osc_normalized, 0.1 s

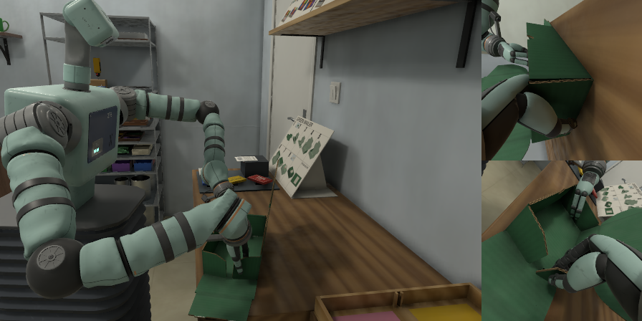R 493 -236 842, 14 -2 -99, 15 99 0, 1, tips 13 31 104, 18 42 105, 3 47 106. L 499 -9 819, 61 -8 -78, 3 100 -8, 17, tips 12 -25 104, 18 -54 105, 3 -55 106. Camera 490 -896 1276, 0 96 -27, 100 1 2

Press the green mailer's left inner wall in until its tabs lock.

[0.000, 0.000, 0.000, 0.000, 0.000, 0.000, 1.00, 0.006, 0.040, -0.029, -0.004, -0.026, -0.017, 0.000, -0.016, -0.010, 0.000, 0.000, 0.000, 0.000, 0.000, 0.000, 0.57, 0.000, 0.000, 0.000, 0.000, 0.000, 0.000, 0.000, 0.000, 0.000]
